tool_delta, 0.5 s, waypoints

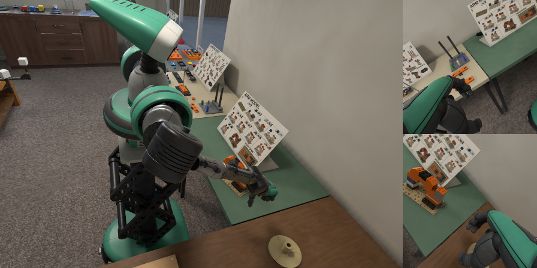R 284 697 540, 0 100 0, 76 0 66, 49, tips 15 15 125, 23 79 125, 6 79 125, -10 40 66, -21 39 59. L -224 740 1320, 8 99 -15, -95 3 -31, 50, tips 15 -14 124, 24 -79 125, 7 -79 125, -10 -40 66, -21 -39 59. Base. Camera 884, 7 60 79, 99 -11 0

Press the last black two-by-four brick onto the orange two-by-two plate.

R501500499500500500501i500500500m500499500r500500500l500500500 L499501500500500500501t500500500r500500499l500500500 B493544356
